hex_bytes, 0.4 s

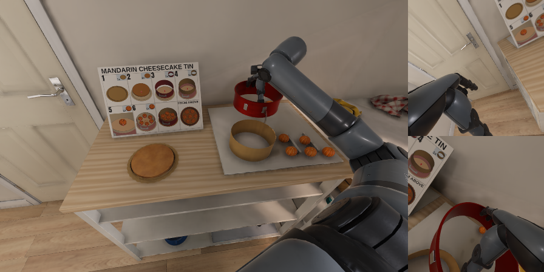R 212 337 591, 0 100 0, -7 0 100, 96, tips 18 -26 114, 32 130 106, 6 131 108, -20 127 106. L -577 362 191, 0 100 0, 47 0 -88, 66, tips 17 11 123, 28 -100 125, 6 -44 75, -13 -40 67. Base. Head -28 43. Camera 516, 0 68 73, 100 0 0

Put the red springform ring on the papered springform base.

A5B7358117F28114800008008008008008008008008008008008008008008008008008008004E2800800800800800800800800800800800800800800800800800
